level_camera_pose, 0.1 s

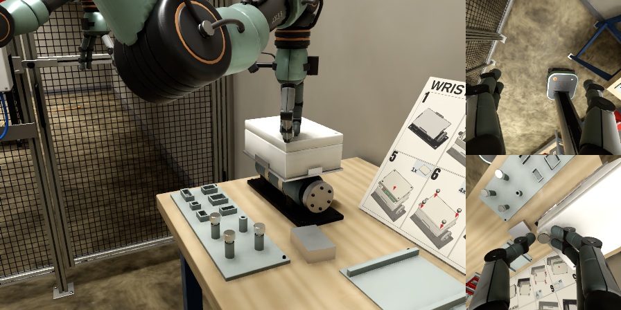R 100 204 690, 0 100 0, 23 0 97, 24, tips 0 -21 146, 12 20 147, -12 20 147. L -381 141 1144, 0 100 0, 82 0 -57, 126, tips 0 75 145, 12 -74 147, -12 -74 147. Base. Camera 384, 0 34 94, 100 1 0
R525551422500600500523500597024t500500500i500500500m500500500 L405535536500600500582500443126t500500500i500500500m500500500 B500500500

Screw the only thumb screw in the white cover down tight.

R525551422500600500481500598024
